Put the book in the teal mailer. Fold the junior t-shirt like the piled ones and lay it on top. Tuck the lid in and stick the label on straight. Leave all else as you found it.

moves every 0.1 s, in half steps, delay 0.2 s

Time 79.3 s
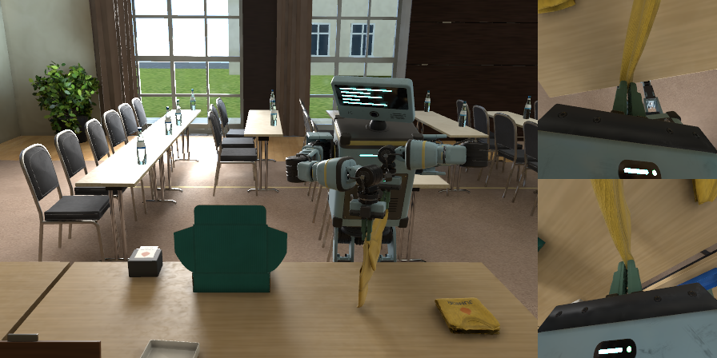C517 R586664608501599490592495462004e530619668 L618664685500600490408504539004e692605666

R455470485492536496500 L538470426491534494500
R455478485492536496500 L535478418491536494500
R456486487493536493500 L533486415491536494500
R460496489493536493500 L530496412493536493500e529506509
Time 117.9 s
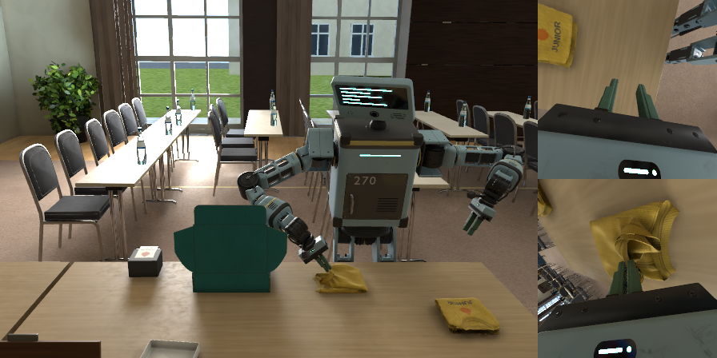C517 R564723666562579501421562499004e482653721 L700686676458591499499500600033e765625740

R493520500500500507500
R493520500500500507500
R493520500500500507500
R493518500499500506500
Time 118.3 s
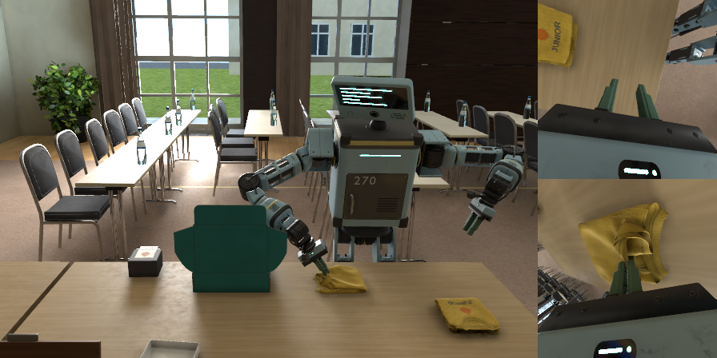C517 R562727666557582501418557499004e483654720 L700686676458591499499500600033e765625740

R494514499499500506500
R497510500
R498506501
hold
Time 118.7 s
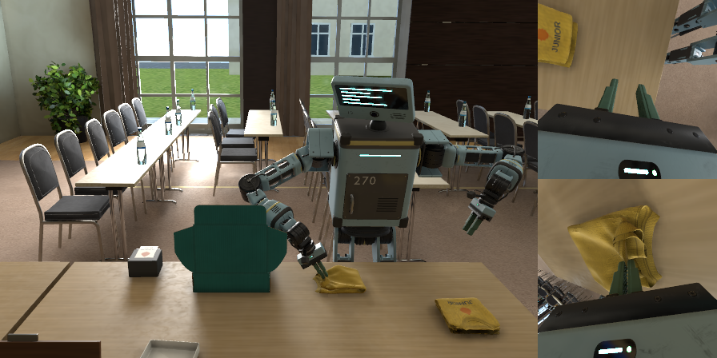C517 R561730665553585501415553499004e484655720 L700686676458591499499500600033e765625740

R500500500
hold
R499500498
R492500499
R483498500
R478498501
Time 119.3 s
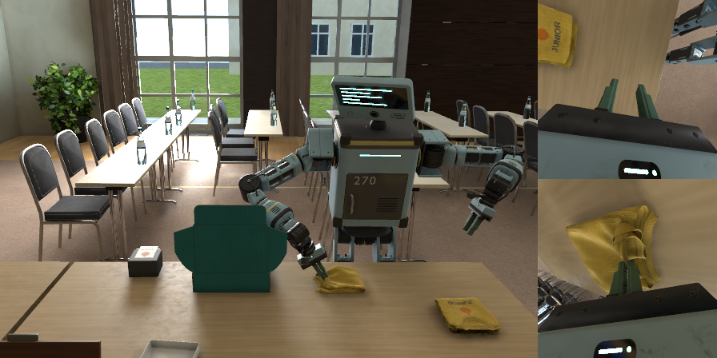C517 R560731666553585501415553499004e484656719 L700686676458591499499500600033e765625740

R480498500
R487500499
hold
hold
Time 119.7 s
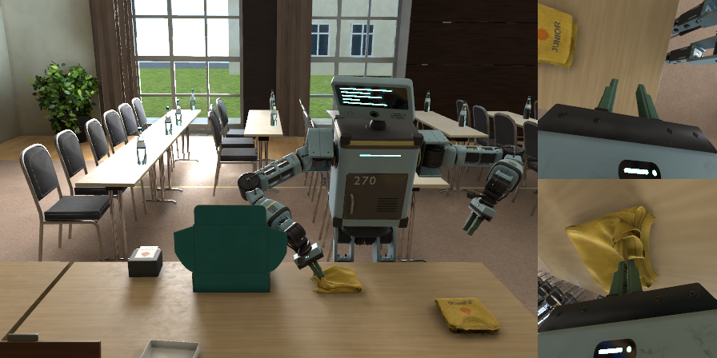C517 R557731666553585501415553499004e482654721 L700686676458591499499500600033e765625740

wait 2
R500498500500500500540
R497496500
R496494501
R494492499
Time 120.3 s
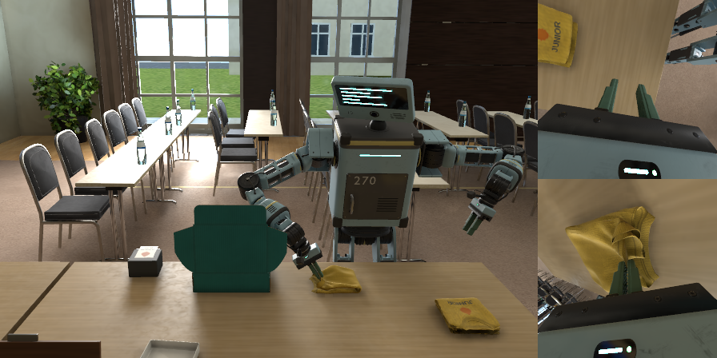C517 R556731666553585501415553499004e482654721 L700686676458591499499500600033e765625740

R490492500
R486492500500500503500
R481488501499500508500
R477482499500500514500
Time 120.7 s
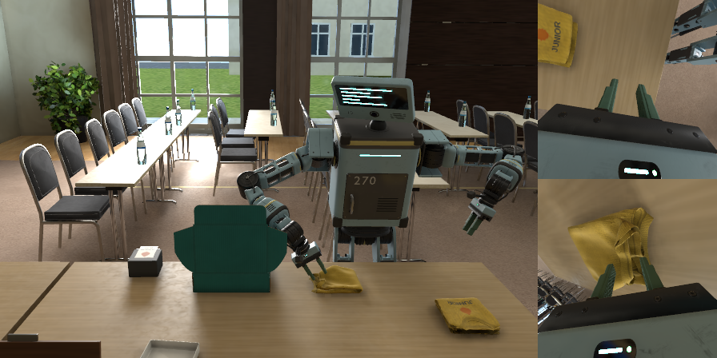C517 R554729665553585501415553499044e482653722 L700686676458591499499500600033e765625740

R483482500500500517500
R490480503500500517500
R493472505501498522500
R496464505500498527500e502484482
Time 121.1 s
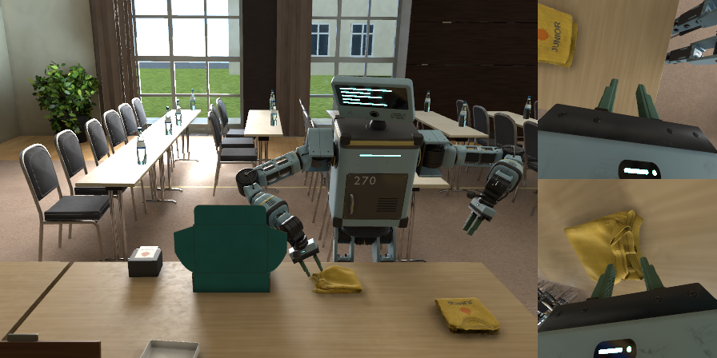C517 R550726665545589500411545499044e480650722 L700686676458591499499500600033e765625740

R512464506499500530500
R528464505501500532500
R547468503501500529500
R563470502500500527500
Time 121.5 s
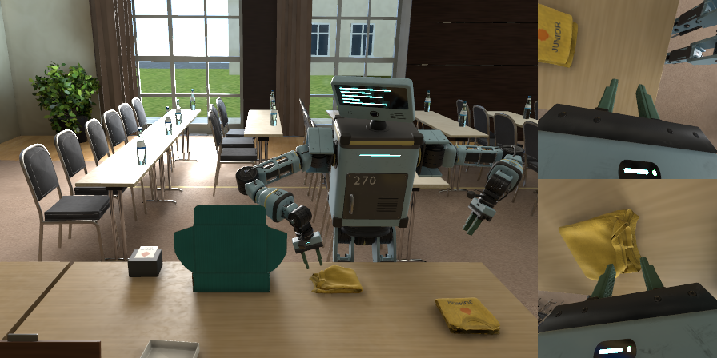C517 R550718667527596500404527498044e481647719 L700685676458591499499500600033e765625740

R570476502499500526500
R572480500500500520500
R574488501501500512500
R574494501500500507500
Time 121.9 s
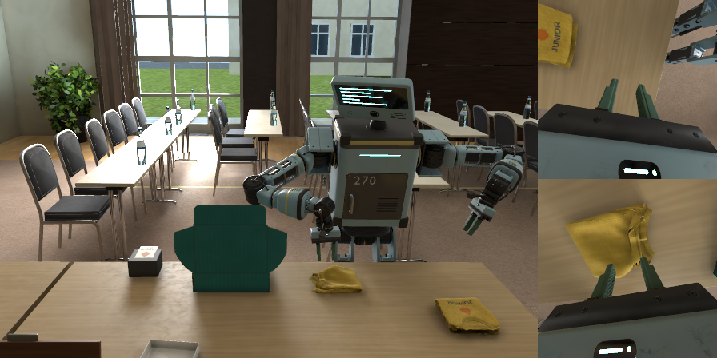C517 R563712667506600500400506498044e491654704 L700686676458591499499500600033e765625740

R563498502e553516454
R544500500
R523502501
R506500501
